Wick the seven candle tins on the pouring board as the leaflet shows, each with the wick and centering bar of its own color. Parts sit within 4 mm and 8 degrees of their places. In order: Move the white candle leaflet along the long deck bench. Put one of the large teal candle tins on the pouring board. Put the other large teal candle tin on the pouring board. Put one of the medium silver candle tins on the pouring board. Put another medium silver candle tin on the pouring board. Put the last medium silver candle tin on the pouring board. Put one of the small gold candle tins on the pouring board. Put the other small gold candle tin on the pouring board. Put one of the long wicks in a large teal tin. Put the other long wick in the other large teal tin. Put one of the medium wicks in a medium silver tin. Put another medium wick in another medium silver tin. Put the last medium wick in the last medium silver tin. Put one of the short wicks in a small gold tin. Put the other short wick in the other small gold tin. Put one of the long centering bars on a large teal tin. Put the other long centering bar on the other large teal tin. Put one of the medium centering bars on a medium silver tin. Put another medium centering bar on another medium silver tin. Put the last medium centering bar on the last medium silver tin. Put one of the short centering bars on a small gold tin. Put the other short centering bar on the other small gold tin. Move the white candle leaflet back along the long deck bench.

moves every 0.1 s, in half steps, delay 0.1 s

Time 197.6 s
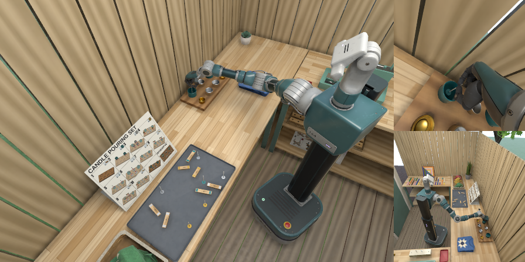C553 R472773551489599505416489553000t517537606i519552608m506543571r490541564l479539557e576732506

R503516497
Rt500501500
Rt500499500i500501500
Rt500498500i500502500
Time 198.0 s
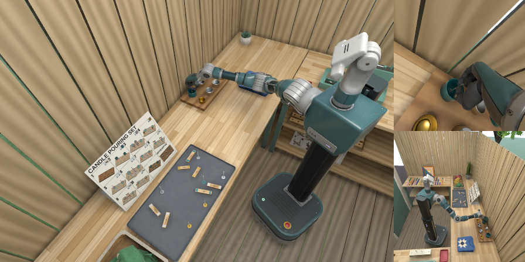C553 R472777551489599505416488553000t517537606i519552608m506543571r490541564l479539557e576734505

Rt500497500i500502500
Rt500497500i499503500
Rt500494501i499508500m500500501r500500501l500500501
Rt500497500m500500502r500500502
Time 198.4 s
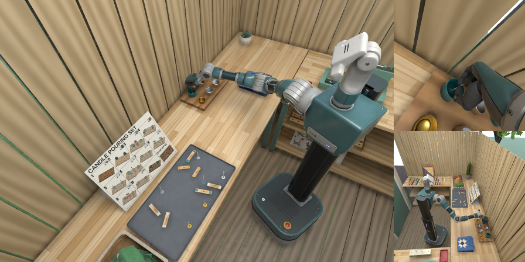C553 R472777551489599505416488553001t517533606i519555608m506543571r490541564l479539557e576734505

Rt501500500m500500502l500500502
Rm500500502
Rt500501500
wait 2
R502480486e503492505
